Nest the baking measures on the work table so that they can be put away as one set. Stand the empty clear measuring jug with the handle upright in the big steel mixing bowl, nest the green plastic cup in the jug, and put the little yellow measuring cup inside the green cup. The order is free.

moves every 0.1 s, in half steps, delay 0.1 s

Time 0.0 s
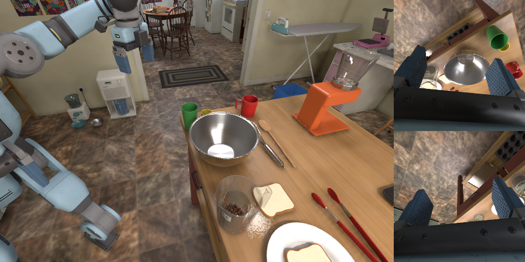C541 R432562277500600500549500587094e377547200 L453559390500600500549500587094e410529480

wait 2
L506502500499498501500
L513506502496494501500
L520512500493492501500e507526502
L525516501490490504500e511542503
L534520501489486505500e514546500
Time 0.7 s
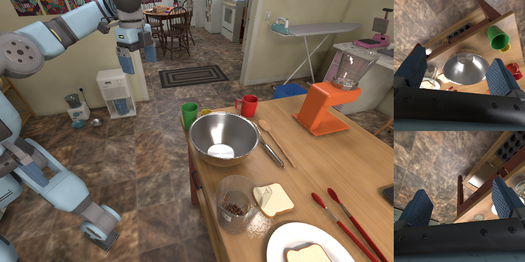C541 R432562277500600500549500587094e377547200 L455560390499600497546503589094e411532480

L541526497486484505500e517550498
L547534491484482507500e524558493
L551538484486482508500e529564489
L556544477484482510500e537566481
L557550467486482511500e543564473
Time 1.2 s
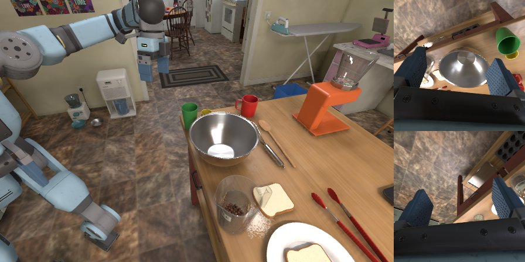C541 R432562277500600500549500587094e377547200 L467568389494598483531518593094e417548478

L559552457488484511500e549558464
L561552445490484510500e556556452
L558554433493486510500e559548446
L555554422496488510500e564538436
L553548413498488507500e565532429
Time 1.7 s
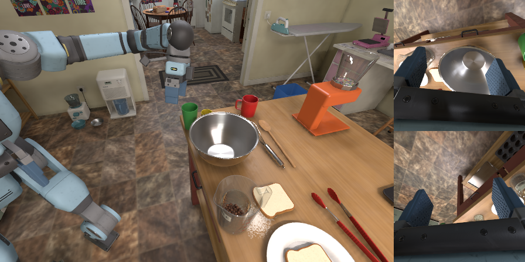C541 R432562277500600500549500587094e377547200 L483583375487595471513531594094e432564467

L549544409503490506500e564520425
L546540406506492503500e565506418
L542532405508494500500e561498416
L537524409510494496500e555486419
L533518413511494495500e550474422
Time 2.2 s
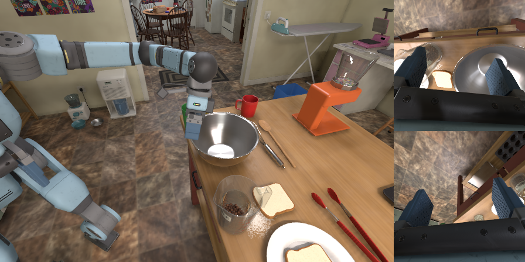C541 R432562277500600500549500587094e377547200 L496594353484595472504529596094e450569445

L530510421513496493500e543470426
L530504430513496490500e537466429
L528500440512496489500e531464434
L525496451512496489500e524466444
L522494459512496489500e518468452
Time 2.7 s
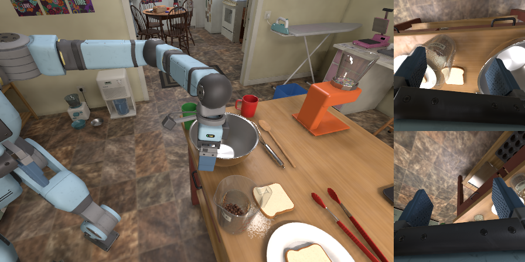C541 R432562277500600500549500587094e377547200 L505597329491598484501516599094e461560424

L516494468507496490500e514472462
L513494476506498492500e508482473
L512494486504498493500e506484480
L504498493
L501500499
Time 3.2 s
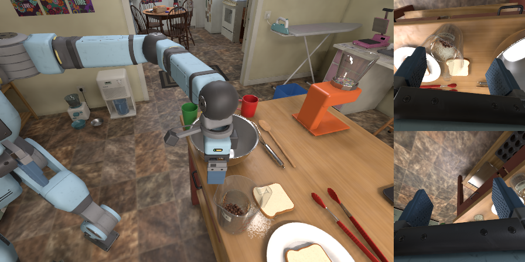C541 R432562277500600500549500587094e377547200 L510596321499600492499508600094e465553414

hold
hold
L504502502500500500466
L511506503500500500460
L520510506500500500460
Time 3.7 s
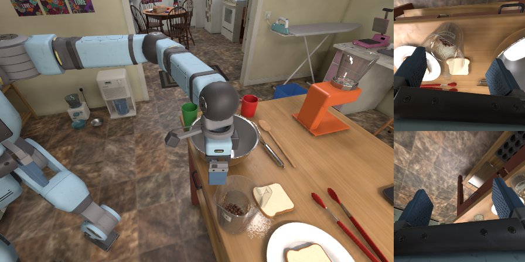C541 R432562277500600500549500587094e377547200 L511596321500600492499508600091e465553414

L529514511500500500460
L541518514500500500476
L549524517
L551532515
L545540512
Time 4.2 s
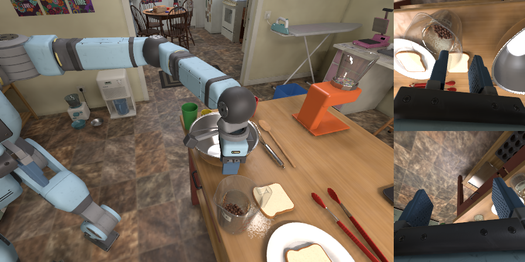C541 R432562277500600500549500587094e377547200 L520600324500600492499508600034e465555412

L532548508501500499500
L518556502
L509556497e500518489
L501552499e502516490
L499542499e502514493
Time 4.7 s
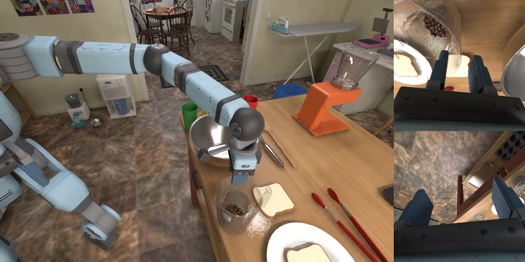C541 R432562277500600500549500587094e377547200 L528616326500600493499507600034e466561407

L499532499500500500500
L499520499
L499512499
hold
hold
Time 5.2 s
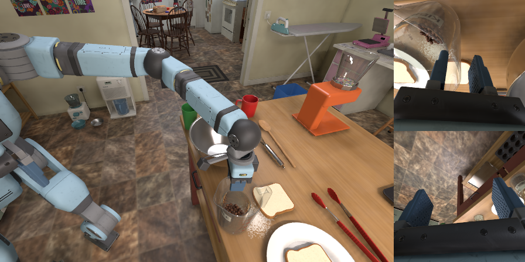C541 R432562277500600500549500587094e377547200 L527622325500600493499507600034e465564406

L500500500
hold
L500500500500500500466
hold
hold
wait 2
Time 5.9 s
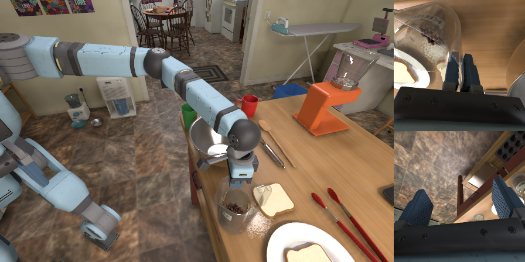C541 R432562277500600500549500587094e377547200 L527622325500600493499507600006e465564406

hold
hold
hold
hold
L500496500
L500488500
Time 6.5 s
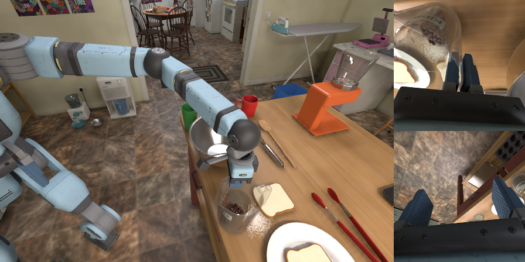C541 R432562277500600500549500587094e377547200 L527622325500600493499507600007e465564406

L500474500
L499464499
L499460499
L499464499
L499474499
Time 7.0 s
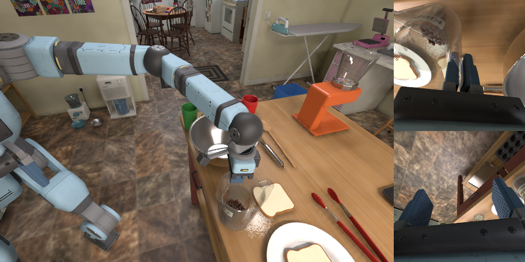C541 R432562277500600500549500587094e377547200 L527616325500600493499507600007e466561407

L500484500
L500492500
hold
hold
L500492500
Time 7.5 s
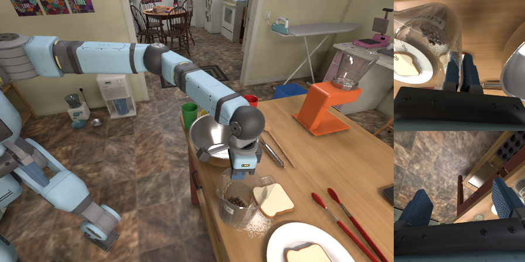C541 R432562277500600500549500587094e377547200 L527612325500600493499507600007e466560407

L500482500
L501466501
L501452501
L500434500e500470506
L497424500e501462504
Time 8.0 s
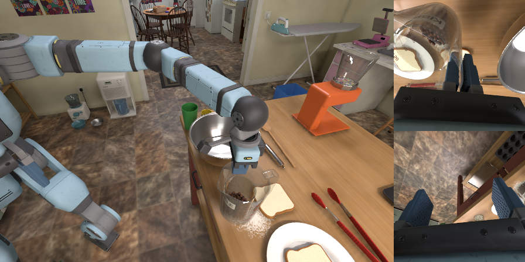C541 R432562277500600500549500587094e377547200 L528606325500600493499507600007e466558407

L497420506
L497422514
L497428528
L498440544
L499458559
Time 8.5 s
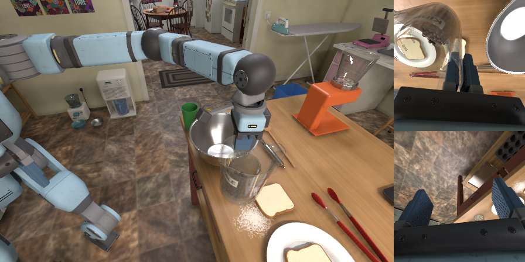C541 R432562277500600500549500587094e377547200 L527584330500600493499507600007e465549411

L498474571e485488556
L497488578e480494563
L495496579e479498562
L497498578
L498496576
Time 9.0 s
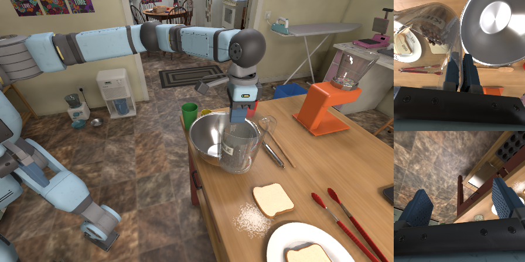C541 R432563277500600500549500587094e377548200 L526580350500600493499507600007e461547426

L497496578
L497498581
L497498581
L497498578
L497498578e469496549
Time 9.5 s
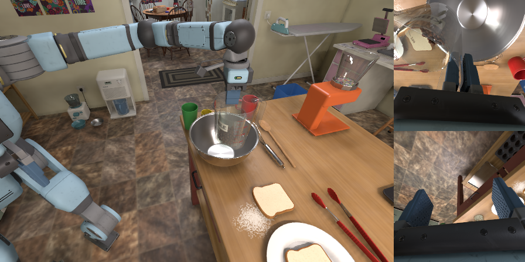C541 R432562277500600500549500587094e377548200 L526580373500600493499507600007e453548441

L496502576
L496516568
L497536558
L499550537
L498556516
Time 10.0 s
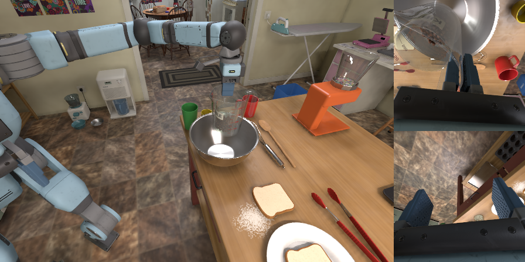C541 R432562277500600500549500587094e376547200 L525586391500600493499507600007e446550453

L499550501
L499540499
L499526499
L497514500
L499504501
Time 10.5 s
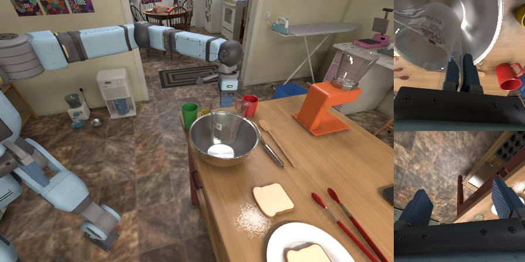C541 R432562277500600500549500587094e377547200 L525598392500600493499507600007e444553455

hold
hold
hold
L499502499
L499508499
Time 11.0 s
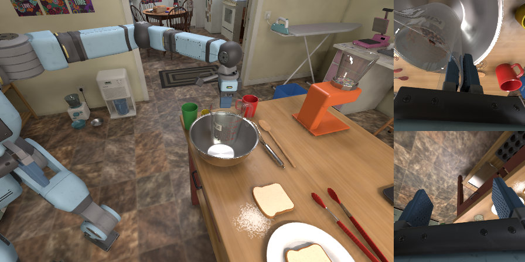C541 R432562277500600500549500587094e377547200 L525599392500600493499507600007e444553455

L500520500
L500532500
L499544499e500504500
L499554499
L499554499
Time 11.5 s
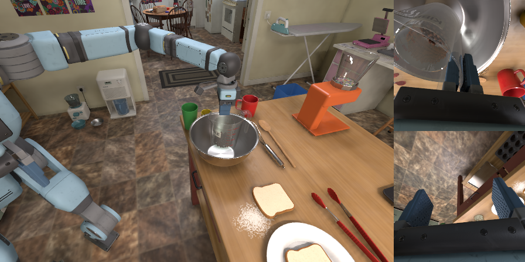C541 R432562277500600500549500587094e377547200 L525608392500600493499507600007e444555455

L499548499
L500538500
L500528500
L500518500
L499512499
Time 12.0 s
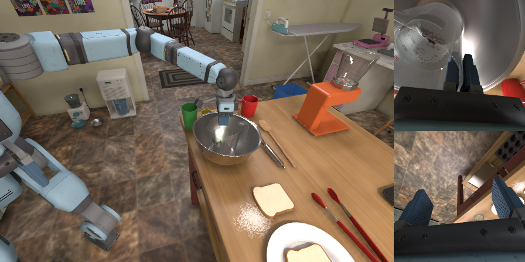C541 R432562277500600500549500587094e377547200 L524619392500600493499507600007e445558454

L500514500
L501516499
L503518500
hold
L503520500
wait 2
L503510500
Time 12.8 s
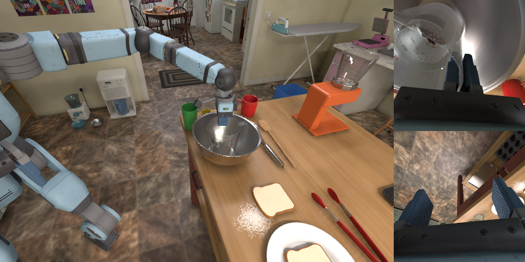C541 R432562277500600500549500587094e377547200 L524619392501600492499508600007e444558454

L503502500
L500498500
L496494498
L493494498
L494494497
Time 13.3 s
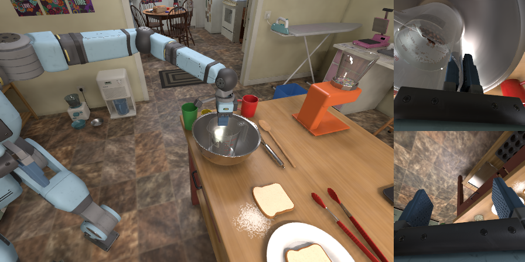C541 R432562277500600500549500587094e377547200 L524619391500600493499507600007e445558454

L497500497
L501506499
L501510499
L500508500
hold
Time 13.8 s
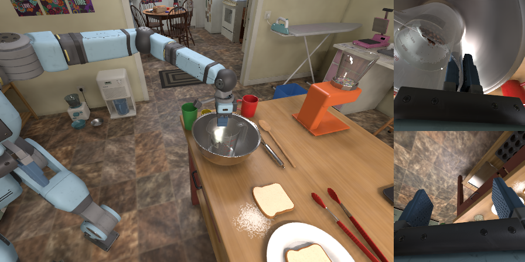C541 R432562277500600500549500587094e377547200 L523620391500600493499507600007e444558454

hold
hold
L499504499
L497506497501500499500
L496506498
L497504500501498499500
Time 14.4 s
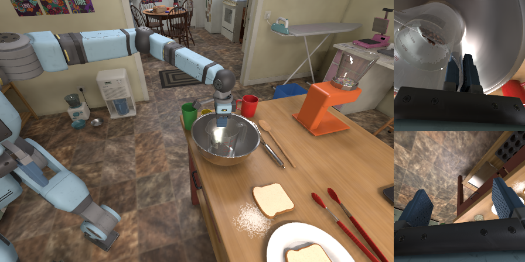C541 R432562277500600500549500587094e377547200 L523620390502600493499507600007e444558454

L497504500503498497500
hold
L499502501501500499500
hold
L501502501
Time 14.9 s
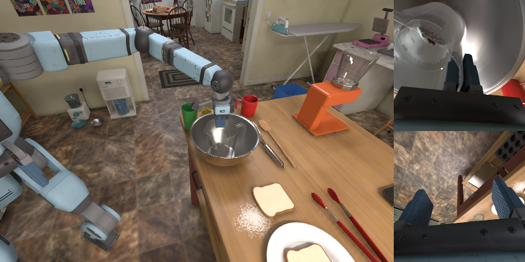C541 R432562277500600500549500587094e377547200 L522620390504600494499506600007e443558455

hold
L501502501501498501521
hold
hold
L500502500500500500500
hold
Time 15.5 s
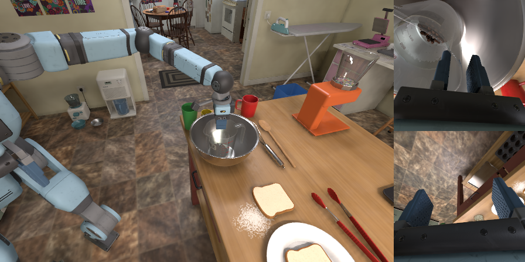C541 R432562277500600500549500587094e377547200 L522621391504600495499506600028e444558455

hold
hold
L500494500
L500488500
L499478501
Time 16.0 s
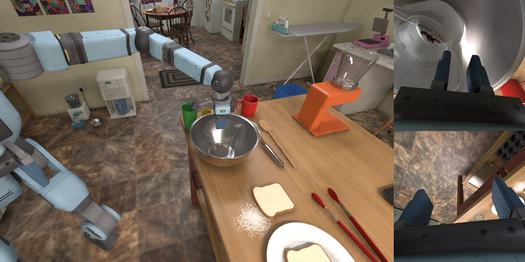C541 R432562277500600500549500587094e377547200 L522620390504600494499506600028e443558455

L500468503e498482504
L498456504e498480504
L499448501e498486504
L499454487503500500500e506490494
L498464472506500500500e512496483
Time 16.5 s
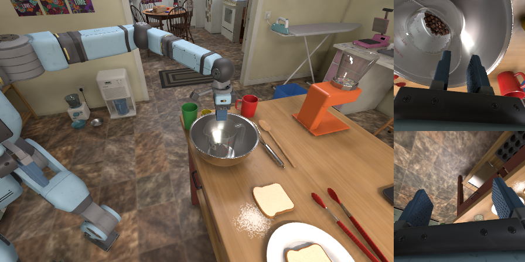C541 R432563277500600500549500587094e377548200 L522609391504600495499505600028e443554457

L500480456506500500500
L500500450506500500500
L500512450506500500500
L501516458506500500500
L500524477
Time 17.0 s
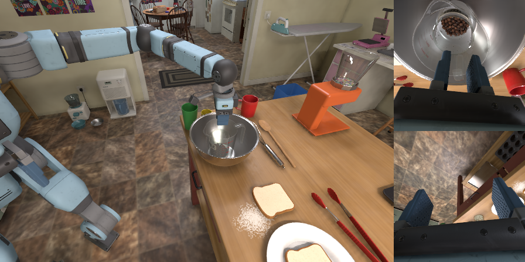C541 R432562277500600500549500587094e376547200 L521607379504600500499500600028e448555450

L500526494
L499520501
L499512501500500500500
hold
hold
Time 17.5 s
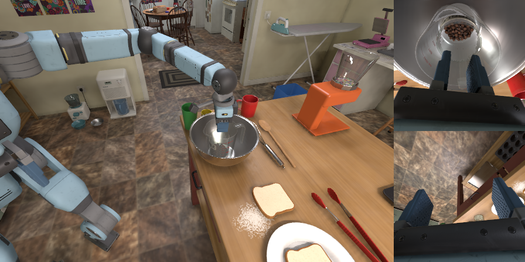C541 R432562277500600500549500587094e376547200 L521612377504600501499499600028e449557447

L500500500
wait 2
L500504500
L500508500
L501514499
L500522497
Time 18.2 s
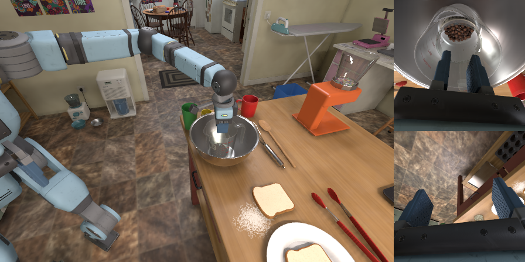C541 R432562277500600500549500587094e376547200 L521613377504600501499499600028e450557447

L501530499
L501536499
L501536499
L501530499
L500526500
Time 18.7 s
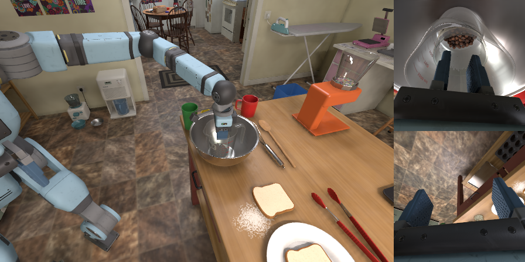C541 R432562277500600500549500587094e376547200 L522622377504600501499499600028e450560446

L500520500
L500512500
L500508500
hold
hold
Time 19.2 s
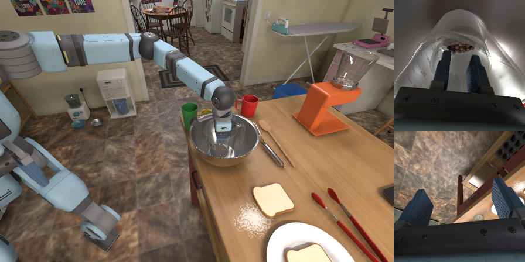C541 R432562277500600500549500587094e376547200 L522626376504600501499499600028e450561445

hold
L500500500500500500528
hold
hold
hold
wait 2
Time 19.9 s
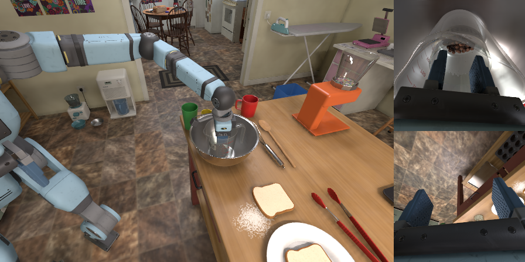C541 R432562277500600500549500587094e376547200 L522626376504600501499499600038e450561445

hold
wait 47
L500498500
L500494500
L500486500
L500480500
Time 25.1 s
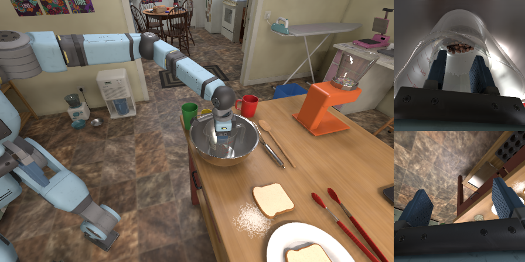C541 R432562277500600500549500587094e376547200 L522625377504600501499499600038e450561445

L499480499
L499484499
L499488501
L499492501
hold
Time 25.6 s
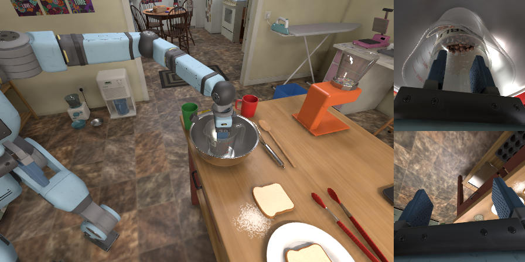C541 R432562277500600500549500587094e376547200 L522622377504600501499499600038e450560446

hold
hold
hold
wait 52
L499490499
L499482499
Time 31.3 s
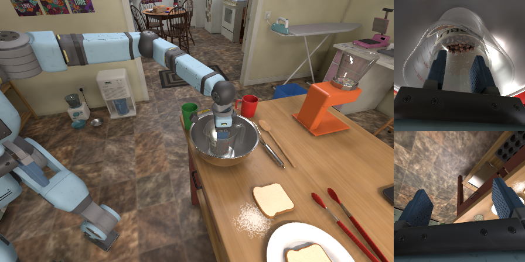C541 R432562277500600500549500587094e376547200 L521621377504600501499499600039e450560446

L499468499
L499456499e500482503
L497440500e500478503
L497428500e498480504
L494426500e498478507
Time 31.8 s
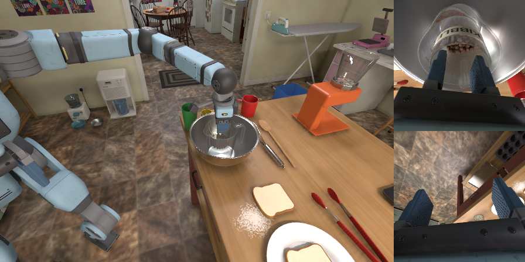C541 R432562277500600500549500587094e376546200 L521609376504600501499499600039e450557447

L494426500
L497424500
L499424496
L499426490
L500432480
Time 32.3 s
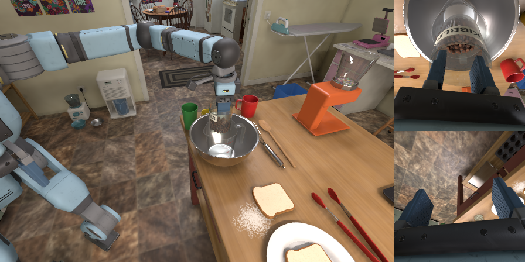C541 R432562277500600500549500587094e377547200 L520589376504600501499499600039e449551448

L505454459
L507476438
L510492427e532488444
L510498424499500501500
L506498425
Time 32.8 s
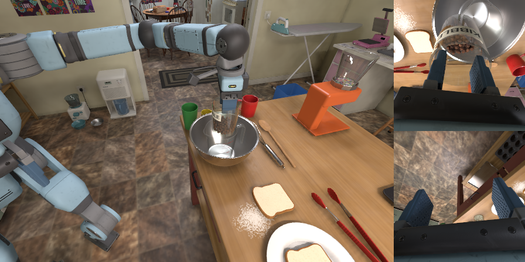C541 R432562277500600500549500587094e377547200 L522580361503600501499499600039e455548438

L506498425
L509498425500500503500
L509498425
L506498425
L504496427
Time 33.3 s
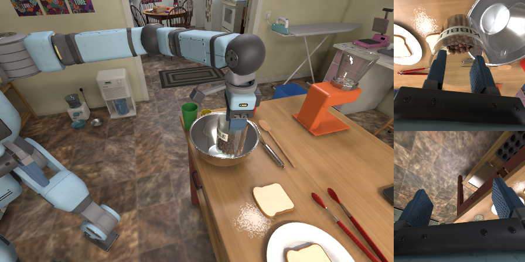C541 R432562277500600500549500587094e376547200 L524580340501600501499499600039e463548420

L507498427499500501500e514492437
L507502427
L507514429
L507528435
L507542446499500501500
